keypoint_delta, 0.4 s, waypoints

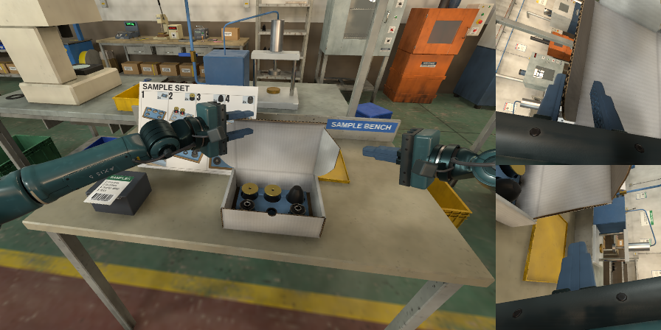R 283 281 448, -59 30 75, -19 -95 23, 0. L -1 236 505, 79 11 60, -2 99 -16, 32. Base. Head 7 36. Camera 491, 0 58 81, 100 0 0

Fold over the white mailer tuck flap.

R500500500501505499499496501 L499493500501495501500504499 B500500500
